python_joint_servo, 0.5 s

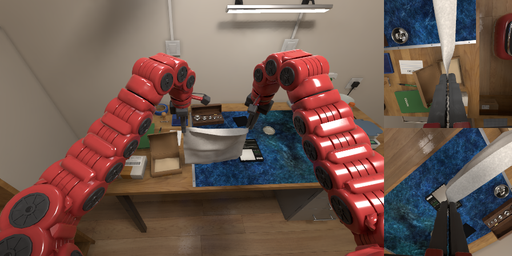R joints 66 36 -35 8 19 -40 57, 646 -254 1059, 12 -2 -99, 68 73 6, 2. L joints 34 35 -32 8 13 -40 127, 649 10 1049, 12 -2 -99, -99 0 -12, 2. Torso joints 634. Camera 168 -4 1506, 73 -3 -69, -4 -100 0
right.servo_j([1.152, 0.635, -0.608, 0.137, 0.328, -0.697, 0.999])
right.gripper.move(0.002)
left.servo_j([0.588, 0.613, -0.555, 0.131, 0.226, -0.696, 2.219])
left.gripper.move(0.002)
torso.move(0.634)

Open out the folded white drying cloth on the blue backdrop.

right.gripper.move(0.004)
left.servo_j([0.587, 0.613, -0.554, 0.131, 0.227, -0.696, 2.219])
left.gripper.move(0.000)
